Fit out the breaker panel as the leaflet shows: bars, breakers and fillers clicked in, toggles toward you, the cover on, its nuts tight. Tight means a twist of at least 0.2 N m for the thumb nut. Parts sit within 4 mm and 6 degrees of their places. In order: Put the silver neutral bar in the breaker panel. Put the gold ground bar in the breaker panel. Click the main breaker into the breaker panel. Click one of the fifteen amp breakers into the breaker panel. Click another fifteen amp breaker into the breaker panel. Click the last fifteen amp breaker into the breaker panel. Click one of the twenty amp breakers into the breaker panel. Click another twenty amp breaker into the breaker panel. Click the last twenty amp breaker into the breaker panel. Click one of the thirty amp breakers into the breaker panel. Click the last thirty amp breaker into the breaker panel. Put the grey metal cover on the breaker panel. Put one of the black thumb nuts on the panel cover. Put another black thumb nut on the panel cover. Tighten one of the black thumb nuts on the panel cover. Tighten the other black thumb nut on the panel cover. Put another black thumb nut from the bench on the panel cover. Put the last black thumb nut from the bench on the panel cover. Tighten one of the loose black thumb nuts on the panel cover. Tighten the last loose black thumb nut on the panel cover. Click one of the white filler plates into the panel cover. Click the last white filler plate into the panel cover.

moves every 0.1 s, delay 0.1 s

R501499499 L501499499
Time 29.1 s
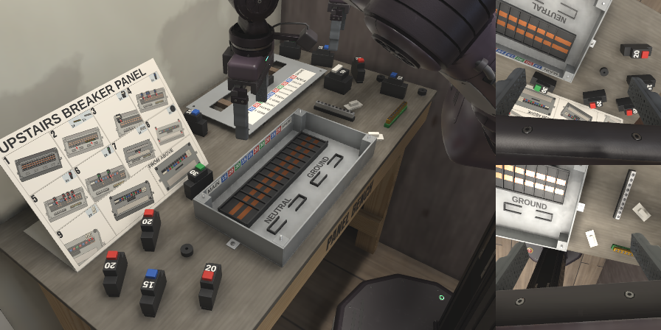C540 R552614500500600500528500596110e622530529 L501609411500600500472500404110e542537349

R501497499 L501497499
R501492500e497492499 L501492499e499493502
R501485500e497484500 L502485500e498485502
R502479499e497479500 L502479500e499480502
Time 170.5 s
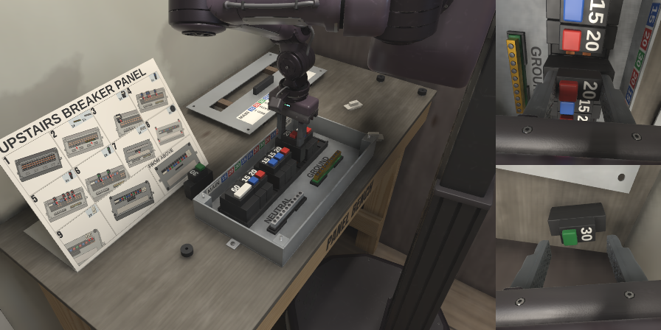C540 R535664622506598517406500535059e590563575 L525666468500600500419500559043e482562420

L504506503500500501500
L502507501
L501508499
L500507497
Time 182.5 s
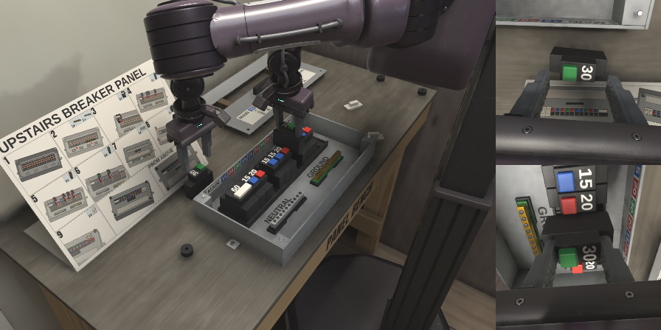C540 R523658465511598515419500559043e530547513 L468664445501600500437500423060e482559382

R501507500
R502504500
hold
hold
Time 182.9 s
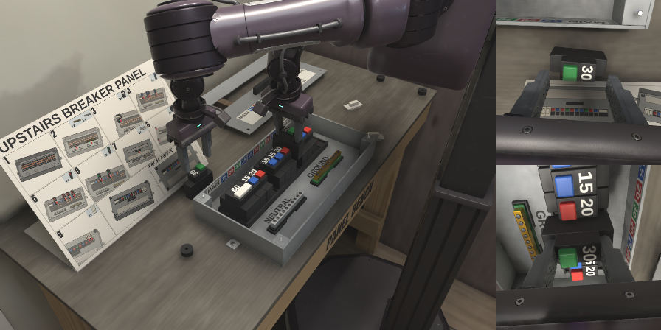C540 R523660465511598515419500559043e530549513 L468664445501600500437500423060e482559382

hold
R501503501499500499500
R501507501498500498500
R500511501497500497500e500514507
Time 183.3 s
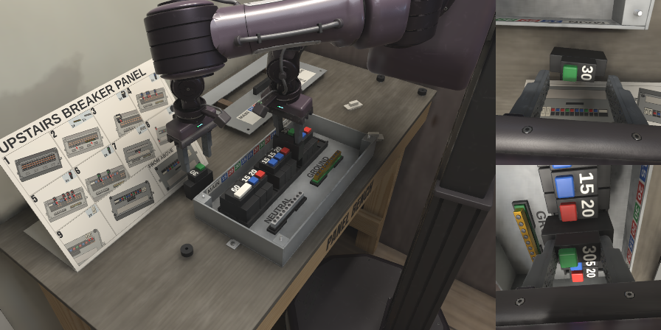C540 R523662465512598514419502559043e530549513 L468664445501600500437500423060e482559382

R500514501497500497500e500519507
R501513501e500517503
R502510501499500499500
R502508501
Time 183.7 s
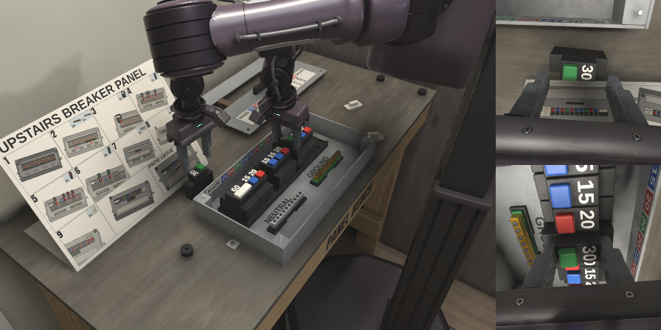C540 R523667465516598511419507559043e530556515 L468664446501600500437500423060e482559382

R502507502
R500504503
R499501503
R501501501503500503500
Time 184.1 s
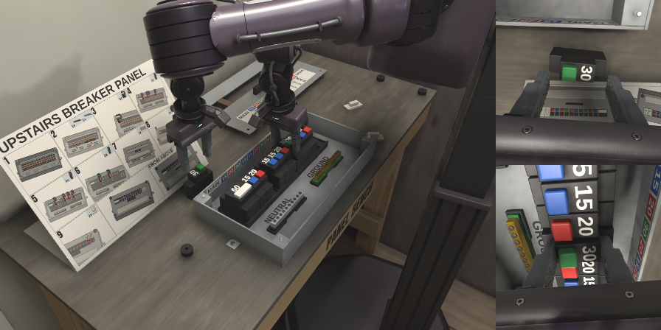C540 R522670466516598510419507559043e530558515 L468664445501600500437500423060e482559382

R503502500505500506500e499505492
R504504499e500510496
R503505499e501512500
R502505500
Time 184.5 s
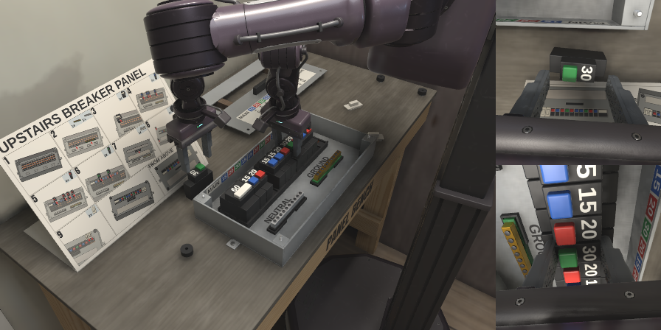C540 R523671465511598515419500559043e530560513 L468664445501600500437500423060e482559382

R502505501
R503505501
hold
hold
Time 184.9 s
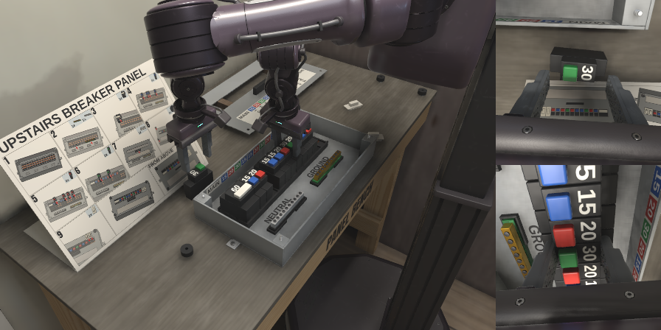C540 R523671465511598515419500559043e530562514 L468664445501600500437500423060e482559382

R503502501
R503500500
R503499500
hold
hold
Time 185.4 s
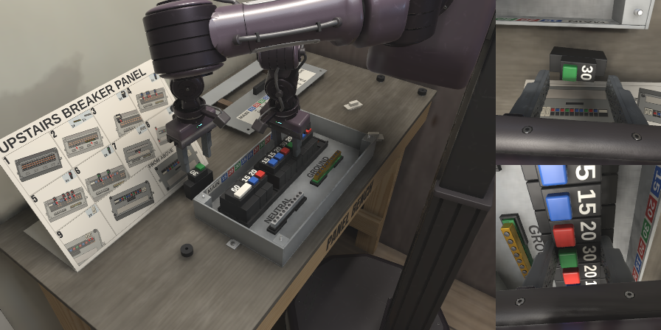C540 R523671465511598515419500559043e530562514 L468664445501600500437500423060e482559382

R503499500500500501514
hold
R503499501
hold
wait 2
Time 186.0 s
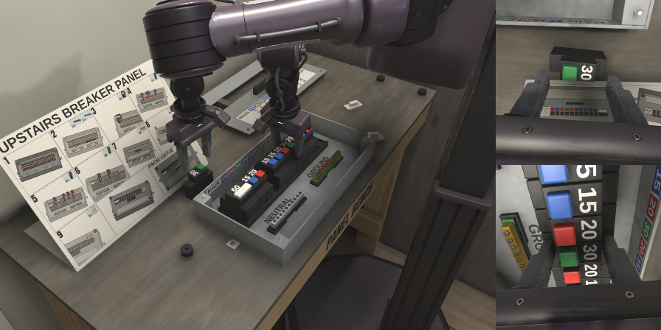C540 R523671465511598515419500559057e530562514 L468664445501600500437500423060e482559382

hold
hold
hold
R500494499 L501502501
R500487499 L501507501500500501500
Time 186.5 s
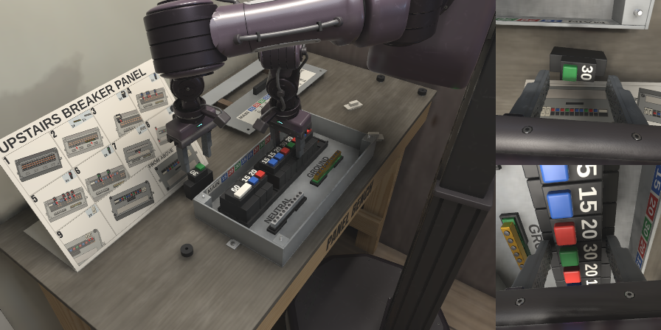C540 R523671465511598515419500559057e530562514 L468664445501600500437500423060e482559382

R500479501 L500513500
R500474504499500500500 L500517500
R498477515 L500516501
R496484528499500501477 L502514501
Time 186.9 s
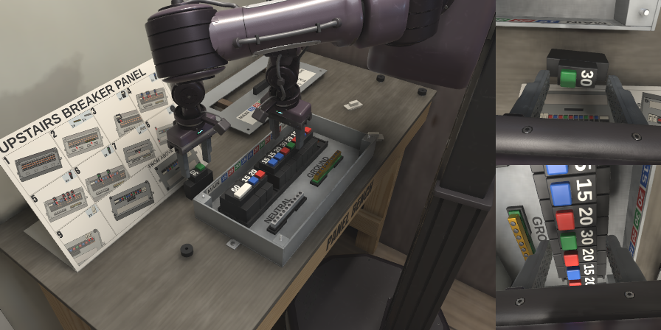C540 R523663465510598514419500559057e530557517 L468669446500600500437500423060e481562384

R495492539498500501500 L502509501
R495498547497500502500e516488541 L502505500499501501460
R495501551498500502500e519490542 L501502499500501501460
R496502551498500502500e521493538 L501500499500500500460
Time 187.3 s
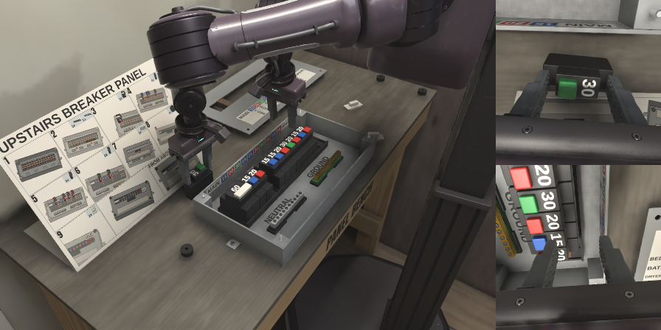C540 R520659484508599511419500559034e537550537 L468675446500600499436499423060e481565385

R496504550498500501500e522493535
R496506550498500501500e524494534
R494506551498500502500e525498531 L501499500500500500460
R494506551498500502500e530507534 L501499501500500500490
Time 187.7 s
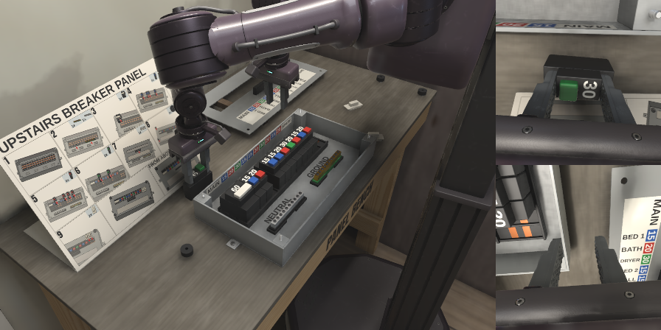C540 R517661506506600508419501559034e548548552 L468675445500600499436499423043e481564385

R494504550497500502500e530509530 L501499501500500500490
R494504549498500502500e529509526 L501499501500500500490
R494505550498501502500e527510521 L502499500
R494506550498501502500e525510518
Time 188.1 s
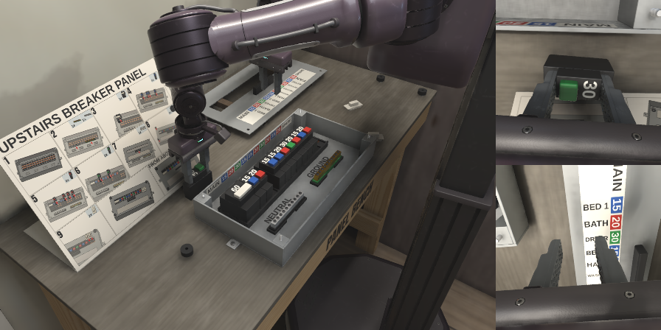C540 R514663526504600504419500559034e558551561 L468675446500600499436499423043e481564385

R493506550498500502500e521512514
R494507548498500502500e514508510
R495508540
R496507530499500502500
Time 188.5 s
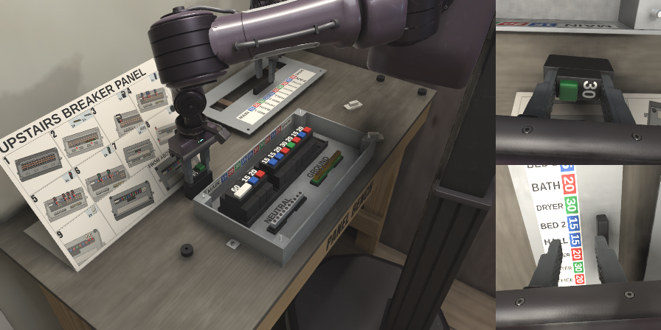C540 R510667550501600500419501559034e569555568 L468675446500600499436499423043e481564385

R499506518
R501506510
R501503504500500500500
hold
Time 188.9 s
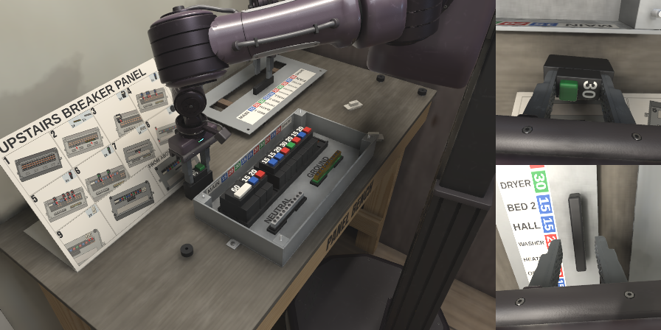C540 R510670557500600499419500559034e570556569 L468675446500600499436499423043e481564385

hold
hold
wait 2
R501499497
hold
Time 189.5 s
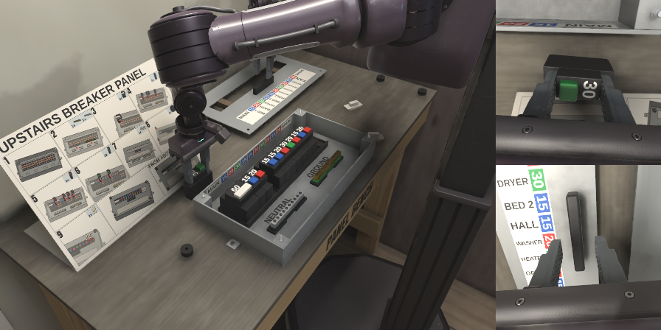C540 R509670557500600499419500559034e570556569 L468675446500600499436499423043e481564385

hold
hold
L501494500
L501489501
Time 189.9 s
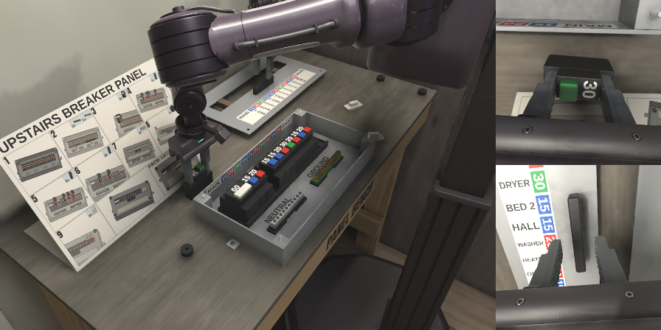C540 R509670557500600499419500559034e570556569 L468674446500600499436499423043e481564385

L501481500500502500500
L502473499500506500500
L507465499500517500500
L514462500500529500500e500478495
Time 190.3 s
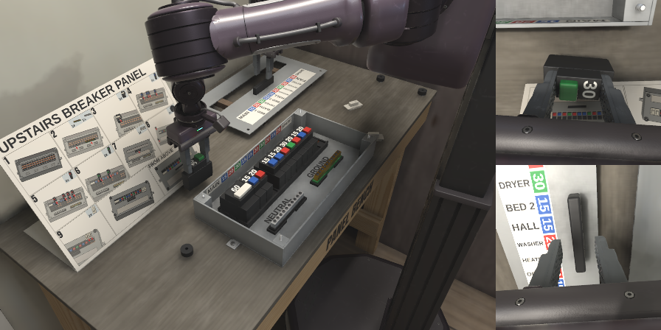C540 R509670557500600499419500559034e570556569 L468665446500600499431499428043e482561383

L522463500500541500500e501476496
L530467500500548500500e502478496
L537473499499551500500e501483499
L543479498499551500500e501485501
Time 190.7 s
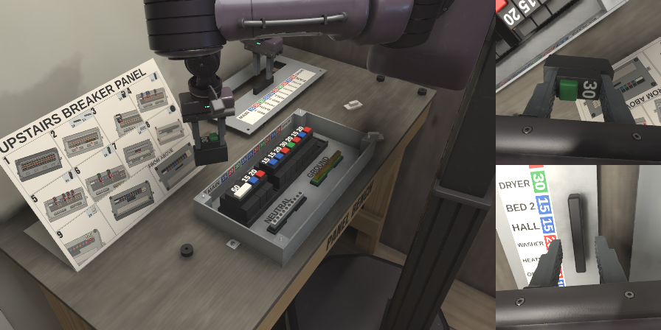C540 R510670557500600499419500559034e570557569 L479650446499600500401499484043e482551379

R500499500 L545485497500548499500
L545492494499543499500
L540497495500530500500
L534503496500516500500
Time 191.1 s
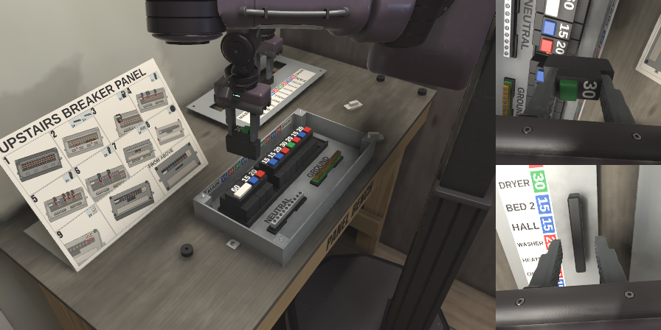C540 R509670557500600499419500559034e570557569 L498645445499600499414500551043e483546379

L525508497500507499500
L517512498
L509511499
L504508499
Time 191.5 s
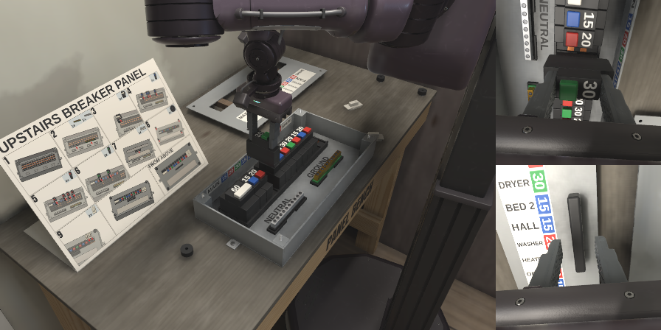C540 R509670557500600499419500559034e570557569 L508649444500600499419500559043e482548382

L501504500
hold
hold
L500502498
L499504497
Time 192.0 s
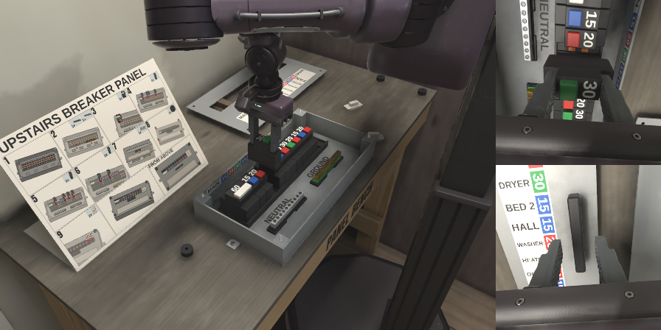C540 R509670557500600499419500559034e570557569 L508650444500600499419500559043e481550383

L499506498500500501500e499500503
L500507499
L500509500
L500511500
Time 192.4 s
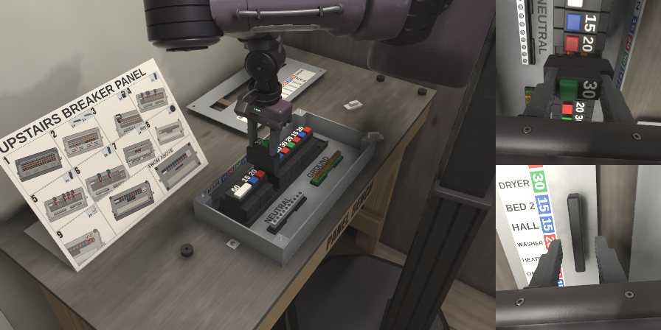C540 R509670557500600499419500559034e569556569 L507653444499600499419499559043e481551384

L500510500
L501509499
L501508499
L500507499
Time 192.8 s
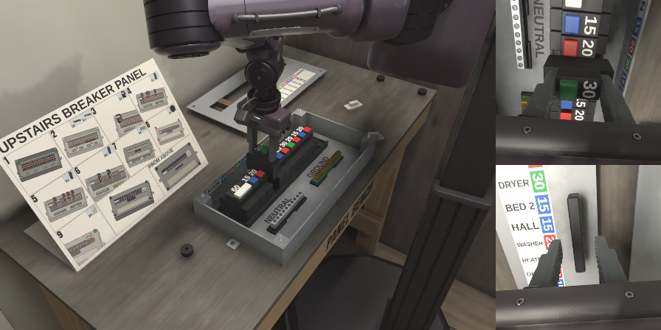C540 R509670557500600499419500559034e569556569 L507659444499600499419500559043e481554385

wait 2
L501499499
hold
L501500499
L501503499499500499500
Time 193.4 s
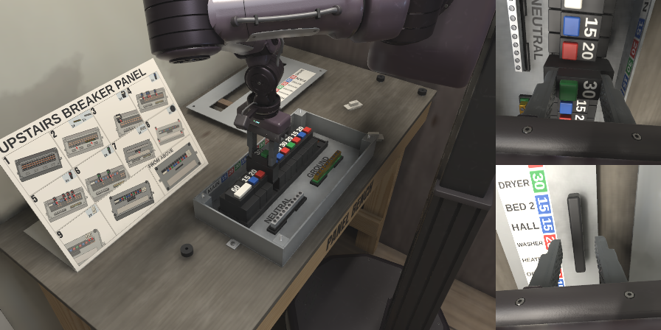C540 R509670557500600499419500559034e569556569 L507660444499600500419499559043e481555385

L501507500498500497500
L501511500498500497500
L501513499498500497500
L501512498
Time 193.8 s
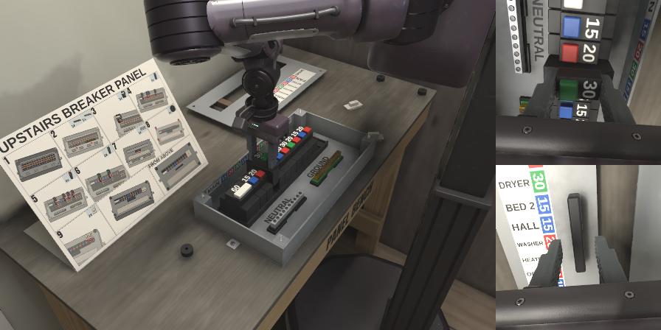C540 R509670557500600499419500559034e569556569 L507663444502600497419503559043e480557387

L500509499499500499500
L500508499
L500506499
L499503500
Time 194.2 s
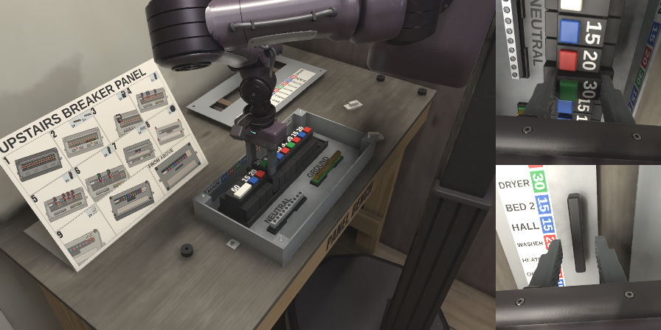C540 R509670557500600499419500559034e569556569 L507668444505600495419506559043e480560389

L497502501
L499502500502500503500
L501504498504500506500
L501504498504499505500
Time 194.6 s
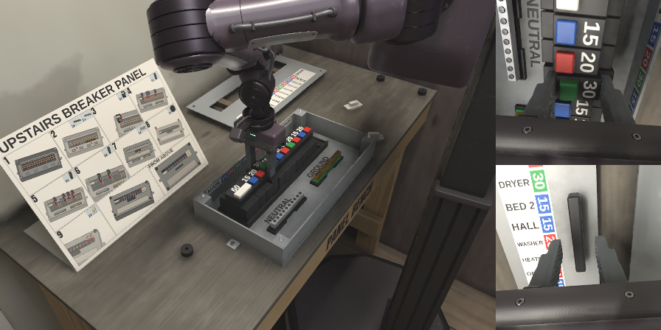C540 R510670557500600499419500559034e569556569 L507670444504600496419505559043e480560388

L501504498e500499501
L500504499500500501500e499500504
L499505499e500503504
hold
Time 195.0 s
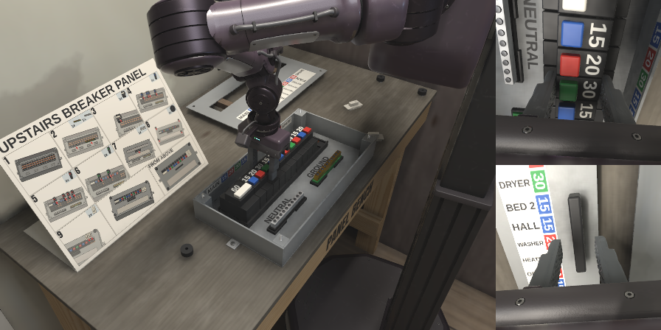C540 R510670557500600499419500559034e569556569 L507671444500600500419500558043e481561387

hold
hold
L499502499
L499499499
L499498499
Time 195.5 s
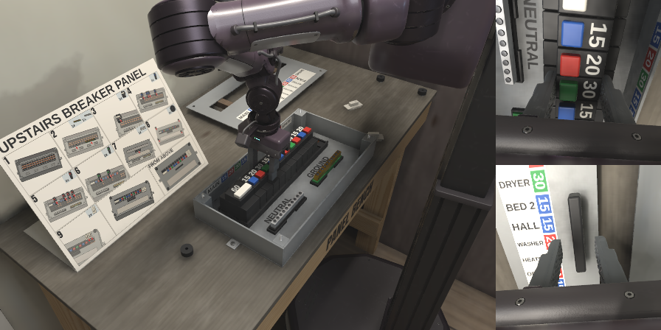C540 R510670557500600499419500559034e569557569 L507671444500600500419500558043e481561387

hold
hold
L499499499500500501514
hold
hold
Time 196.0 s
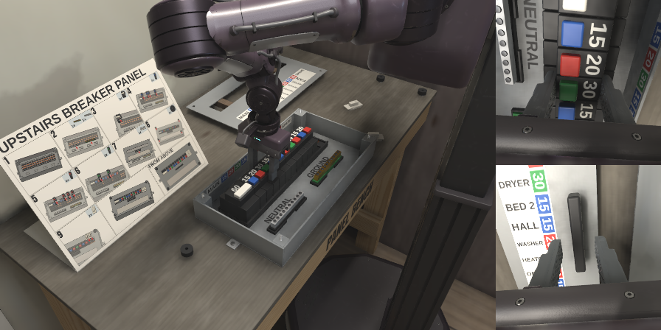C540 R509670557500600499419500559034e569556569 L507671444500600500419500558043e481561387

hold
hold
R501499499 L501499500
hold
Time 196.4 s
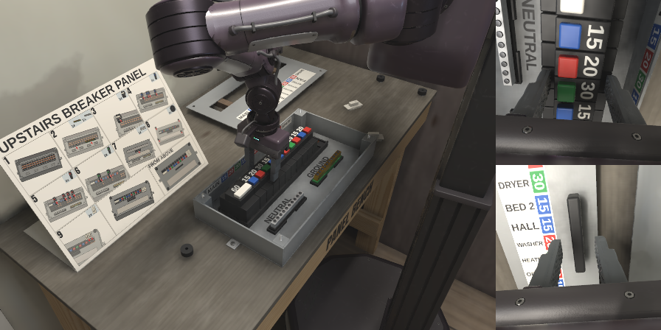C540 R509670557500600499419500559034e569556569 L507671444499600500419499558057e481561387

hold
hold
R501505501 L501496499
R501511502 L501492499
R502518501 L501486501
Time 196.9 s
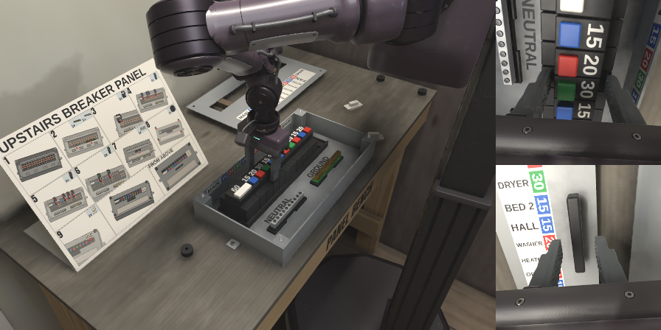C540 R509672557500600499419501559034e569558568 L507670444499600500419499558057e481560387

R501520501 L500481503500502500500
R501516500 L498479506500507500500
R501509499501500500466 L495480510500515500500
R501504499 L489483518500529500500e497484517
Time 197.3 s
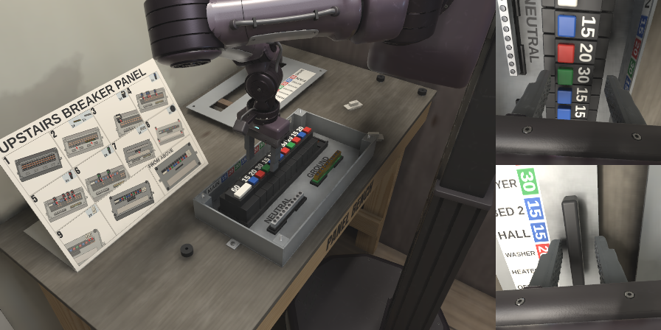C540 R510679558500600499419501559034e567562567 L506662446499600500424499565057e480555387

R501502500 L484486524499542499487e497482524
L481490529499548499500e498485529
L479494533500550500500e499486531
L479497533501551500500
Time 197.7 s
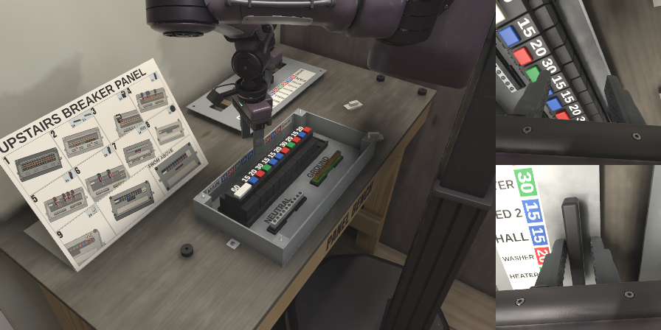C540 R510680558500600500419500559019e567563567 L500657455500600500468500595057e479549396

L480499533501551500500
L480501531500552500500
L480503529500552500500e506490535
L481503525501551500500
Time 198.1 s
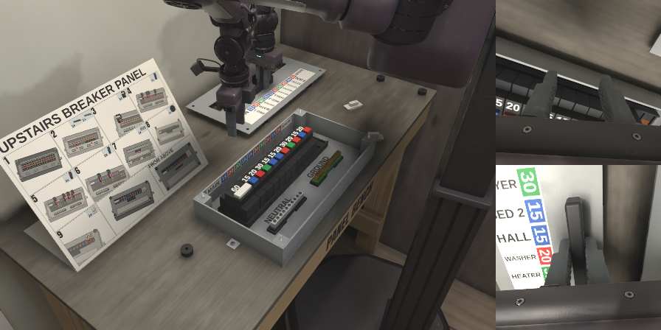C540 R510681558500600500419500559014e567563567 L490657470500600500544500590044e480545410

L483502522501549500500e506497525
L486502516501541500500e504504518
L489502512501531500500e503504513
L493501508500517500500
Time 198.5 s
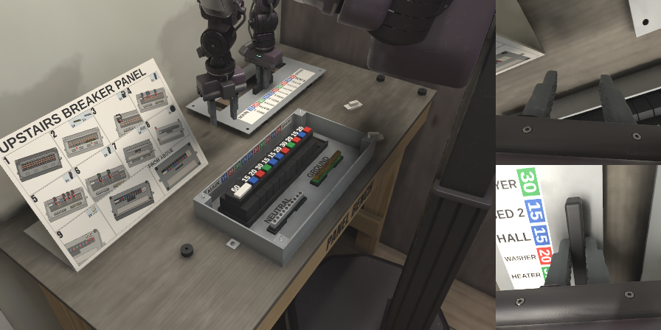C540 R510681558500600500419500559014e567563567 L482658481501600500594499534044e483543422

L497500505500506501500
hold
hold
L500500499500500500500
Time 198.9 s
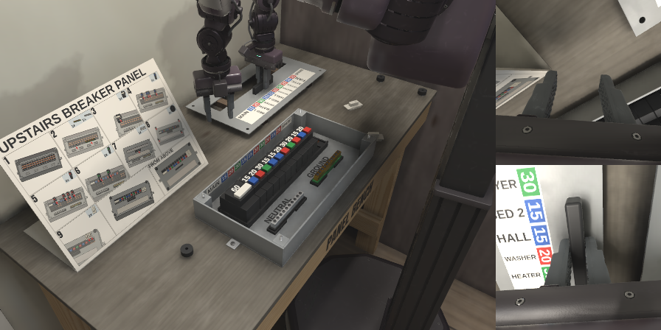C540 R510681558500600500419500559014e567563567 L481659483500600500597500525044e484543424

hold
hold
L501499498
hold
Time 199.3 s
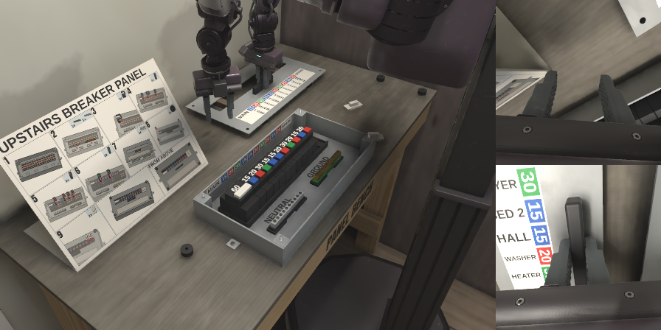C540 R510681558500600500419500559014e567563567 L480659483500600499597500524044e484543424

L500499498501509500500e499505499
L500499498501524500500e499504499
R500495499 L501500498500525500500
R501490499 L501499498500513500500
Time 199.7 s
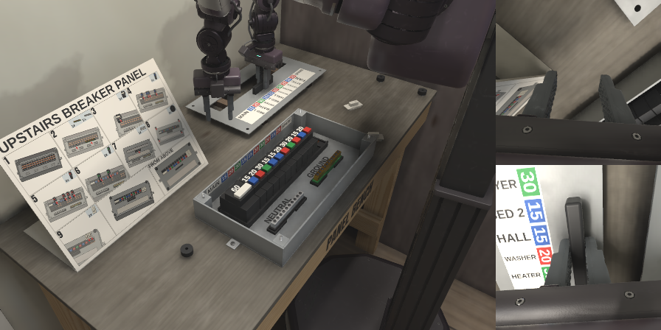C540 R510681558500600500419500559014e567562567 L480659483500600500600500503044e483544423

R501478498
R502465496 L501499498
R506457492500499501500
R515460486500498500500e515477508
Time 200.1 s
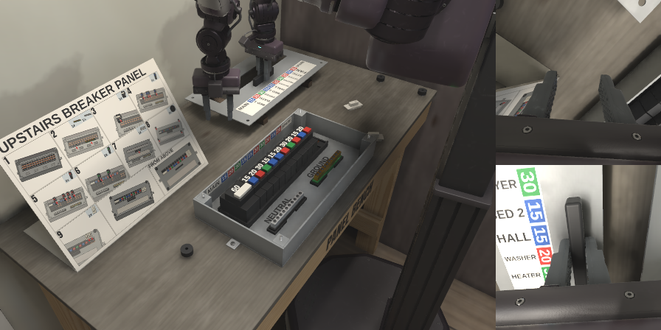C540 R511669557500600500419500559014e572556570 L480659483500600500600500496044e483543423

R523469480500498500500
R529477476500497500500
R531483473499497500500
R533488471499497499500
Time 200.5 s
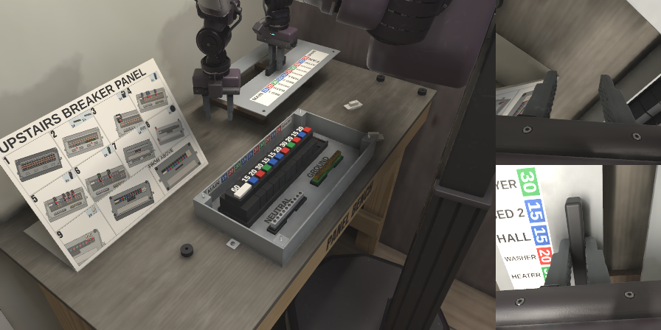C540 R521659549500600500417500556014e579551573 L480659483500600500600500496044e483543423

R534491470500496500500e513497503
R535494469500496500500e512497503
R534495469500497500500e509503502
R533495469499497499500e510511503
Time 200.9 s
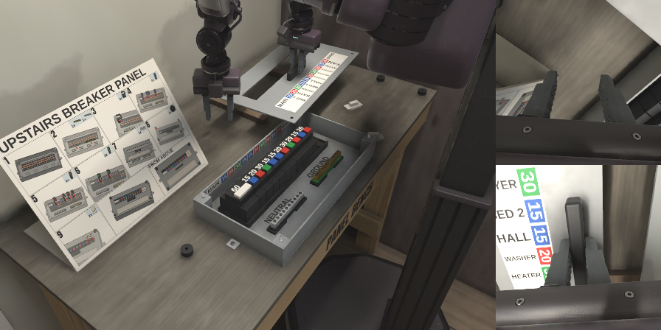C540 R535657537500600500414500552014e586550575 L480659483500600500600500496044e483543423

R532496469499496499500
R531497469500497500500
R529497467500497500500
R526496464499496500500
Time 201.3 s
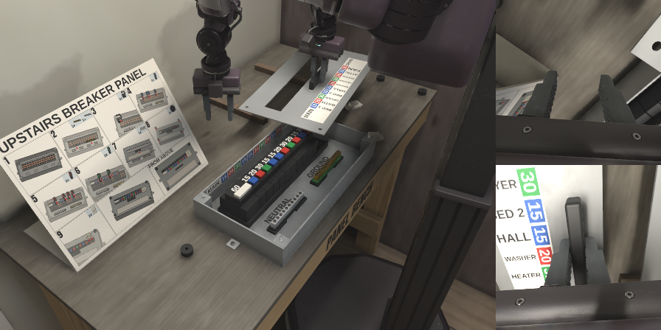C540 R551656522500600500412500548014e588554576 L480659483500600500600500496044e483543423

R522495462499496500500
R518495460500497500500e463503490
R513496459500496500500
R509496457500496499500
